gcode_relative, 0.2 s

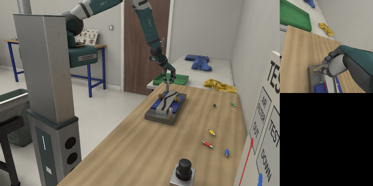R 559 -294 105, -1 0 -100, 85 -53 -1, 11, tips 16 33 124, 21 59 125, 5 60 126. Base. Camera -550 -836 490, 77 53 -36, 58 -81 4

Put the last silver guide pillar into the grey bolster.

G91 G1 X0.9 Y-0.5 Z-2.2 A0.0 B0.0 C0.0 S0.0
M100 (thumb) 0.6 -1.1 0.0
M100 (middle) 0.0 -1.0 -2.0
